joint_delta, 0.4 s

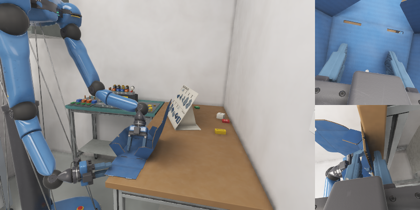R joints 30 -8 52 114 -69 -51, 435 -200 5, 88 48 0, 0 0 -100, 24. L joints -17 22 59 30 -76 -85, 527 -36 20, -4 -50 -86, -100 10 0, 70. Torso joints 809. Base. Camera 706 -943 507, -8 96 -25, 100 9 3

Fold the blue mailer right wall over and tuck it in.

R492502498509507497499 L499496497499506498501 B500500500
